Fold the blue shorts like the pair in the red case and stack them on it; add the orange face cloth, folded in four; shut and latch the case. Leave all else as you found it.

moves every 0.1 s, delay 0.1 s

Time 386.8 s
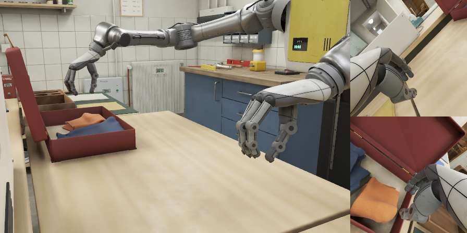C513 R415545540500600500413500452044t514521634i525581636m506581635r489581632e511496604 L538547382470594485593533518026t515470634i525428635m506428635r489428632e633458347

R494509478
R493510479500499501500
R493511479500498500500
R495514481501498499500
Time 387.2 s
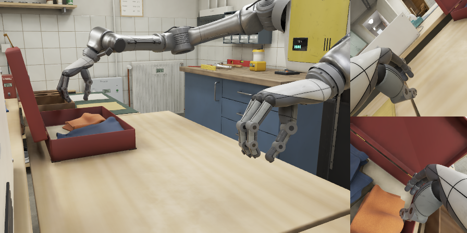C513 R412549530500600500414500450044t514521634i525581636m506581635r489581632e507500595 L538547382470594485593533518026t515470634i525428635m506428635r489428632e633458347

R495517484501498499500
R495519486501498499500
R496520488502498498500
R497519491
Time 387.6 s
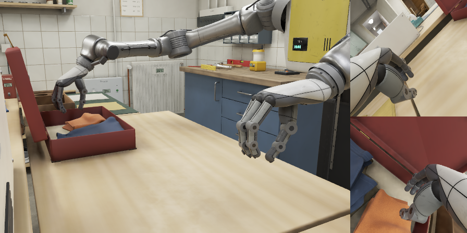C513 R410558523503600502415503447044t514521634i525581636m506581635r489581632e504503586 L538547382470594485593533518026t515470634i525428635m506428635r489428632e633458347

R498516494
R500513497500500500500
R501509500
R501505501
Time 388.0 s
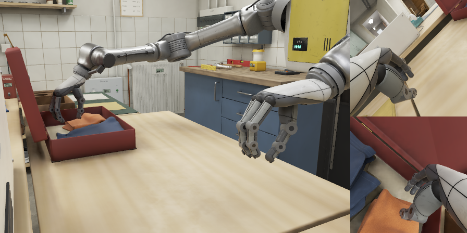C513 R409564520504600503416505446044t514521634i525581636m506581635r489581632e503506580 L538547382470594485593533518026t515470634i525428635m506428635r489428632e633458347

hold
hold
hold
R502501500
R502506500
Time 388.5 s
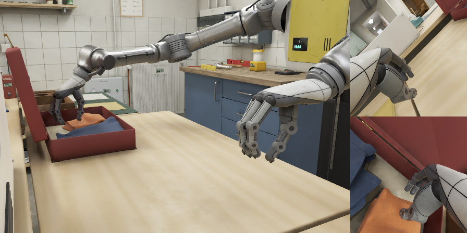C513 R409566521504600503416505446044t514521634i525581636m506581635r489581632e503507580 L538547382470594485593533518026t515470634i525428635m506428635r489428632e633458347

R501510500
R501511501
R502511501
R502511500501499500500
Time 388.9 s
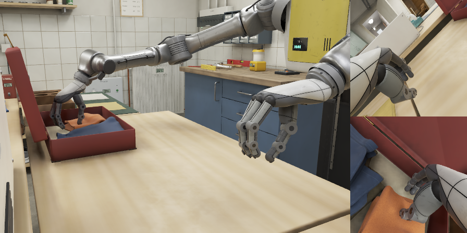C513 R409570520504600503416505446044t514521634i525581636m506581635r489581632e503509579 L538547382470594485593533518026t515470634i525428635m506428635r489428632e633458347

R502509500
hold
R501504501t500499501
hold
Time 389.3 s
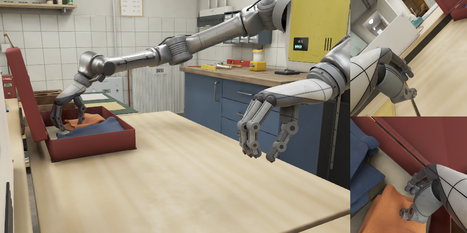C513 R409571520504600504416505445043t514522633i525581636m506581635r489581632e503510577 L538547382469594485593533518026t515470634i525428635m506428635r489428632e633458347

hold
R502503501
R502503501
hold
R502503501
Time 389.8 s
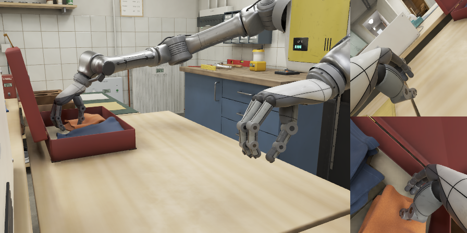C513 R409571520504600504416506445044t514521634i525581636m506581635r489581632e503509577 L538547382470594485593533518026t515470634i525428635m506428635r489428632e633458347

Rt500499500
hold
hold
Rt500498501
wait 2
R501503501t500503500i500496500m500497500r500496500
R500503500t501505500i500494500m500495500r500494500
R500503500i500494500m500495500
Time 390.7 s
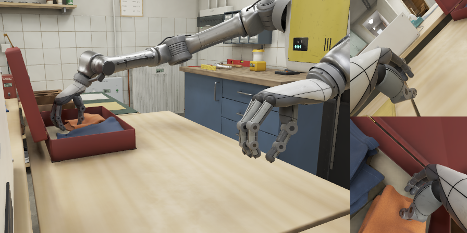C513 R409571520504600504416506445042t514521634i525579636m506579635r489579632e503509577 L538547382469594485593533518026t515470634i525428635m506428635r489428632e633458347

R499503499t500502500i500494500m500495500r500494500
R499503499i500494500m500495500r500494500
R499503499i500494500m500495500r500494500
R498503500i500494500m500495500r500494500
